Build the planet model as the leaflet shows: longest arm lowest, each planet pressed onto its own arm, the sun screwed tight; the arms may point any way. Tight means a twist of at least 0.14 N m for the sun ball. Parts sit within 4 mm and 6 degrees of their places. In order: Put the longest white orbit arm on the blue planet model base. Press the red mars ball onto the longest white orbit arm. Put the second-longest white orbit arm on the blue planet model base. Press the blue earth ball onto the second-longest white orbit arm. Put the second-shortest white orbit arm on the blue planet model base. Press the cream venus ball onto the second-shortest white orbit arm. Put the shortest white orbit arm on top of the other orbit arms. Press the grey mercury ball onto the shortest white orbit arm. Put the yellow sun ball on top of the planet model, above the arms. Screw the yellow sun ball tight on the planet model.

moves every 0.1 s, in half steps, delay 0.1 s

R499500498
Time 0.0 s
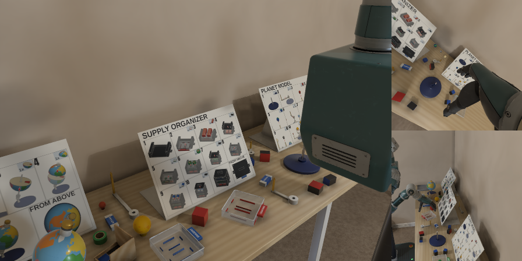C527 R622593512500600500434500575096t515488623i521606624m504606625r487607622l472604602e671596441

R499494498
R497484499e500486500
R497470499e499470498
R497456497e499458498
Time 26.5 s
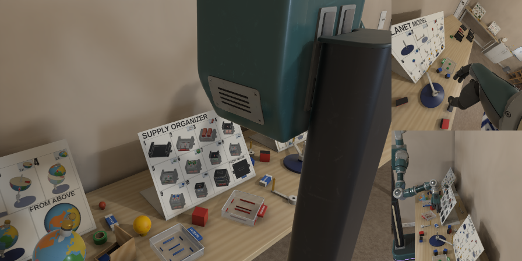C527 R596604524500600500581500559046t515516624i524577626m506577625r490541566l478539559e606582436

B499507554
B499508560
B499508566
B499508571
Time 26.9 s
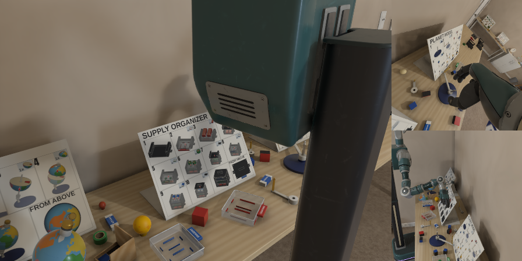C527 R569604530500600500570500571046t515516624i524577626m506577625r490541566l478539559e593582444

B498509575
B498510578
B498510581
R501498496 B498510583
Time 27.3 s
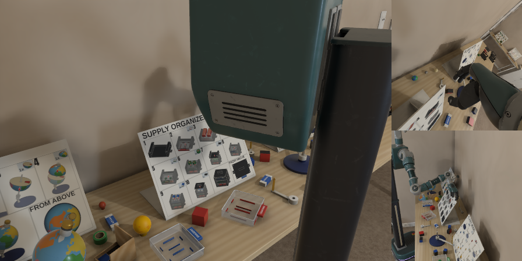C527 R530604531500600500553500585046t515516624i524577626m506577625r490541566l478539559e572582452

B498511584
B499511584
B499510583
B498510581
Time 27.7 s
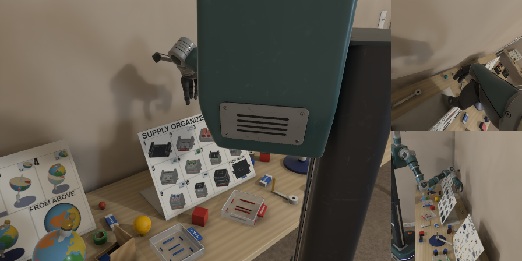C527 R486604521500600500530500595046t515516624i524577626m506577625r490541566l478539559e547582455

B498510579
B498509576
B499509572
B499508567
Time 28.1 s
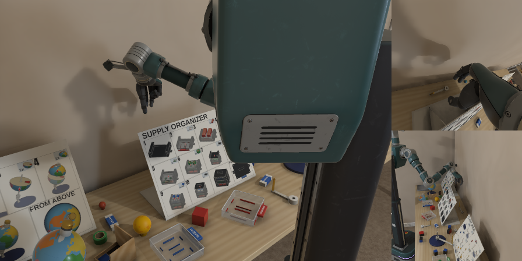C527 R449604501500600500507500600046t515516624i524577626m506577625r490541566l478539559e523582452

B499508561
B499507555
B499506548
B499505541
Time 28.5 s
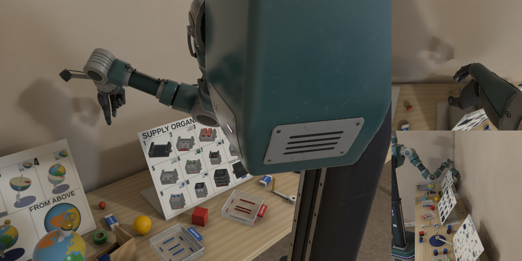C527 R423604481500600500488500599046t515516624i524577626m506577625r490541566l478539559e505582446

B499504534
B500503526
B500502518
B500501510
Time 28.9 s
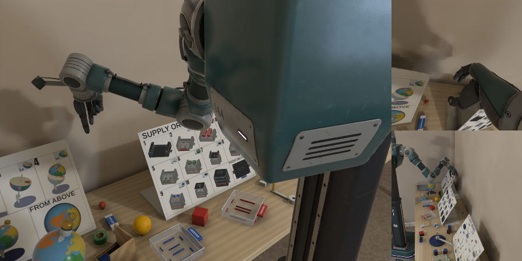C527 R410604467500600500478500597046t515516624i524577626m506577625r490541566l478539559e496582441

hold
hold
hold
hold
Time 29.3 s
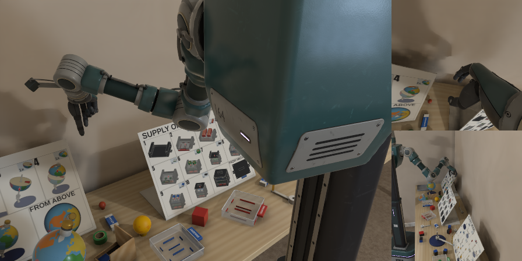C527 R408604465500600500476500597046t515516624i524577626m506577625r490541566l478539559e494582440

hold
R503508497t500503500i500496500m500498500
R503522497i500498500m500499500
R505540496500498500500t501509499i499495499m500496499r500500498l501500499
R507558496t500501500i500499500m501500500r500499500l501500500
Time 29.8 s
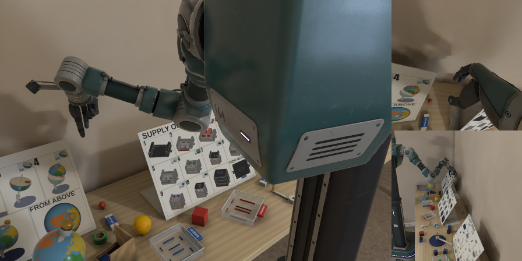C527 R409606464500600500476500597043t515518624i524575626m506576625r490541566l478539559e495583440

R510578493500496500500t500506499i500495499m500497500r500500499l500500499
R512592492t500498500i500501500m500499501r500500501l500500501e529518480
R513598494501496502500i500501500e528516481
R513600496501496502500t500497501e523516480
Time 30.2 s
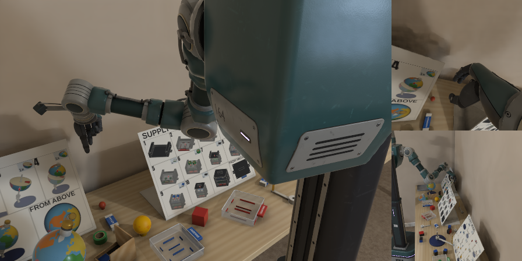C527 R410622463501600500474500597034t515523624i524571625m506573625r490540565l479539559e500586436

R515600495501496502500
R513598494500496500500
R511590495500496500500
R509578495501496502500
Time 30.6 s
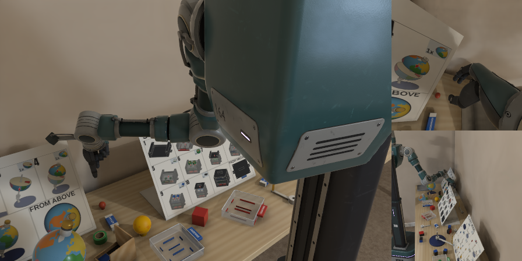C527 R413644463501600500471500596038t515520625i524573625m506573625r490540566l479539560e504590431

R509562495
R507546496
R505532494e493502498
R503520497
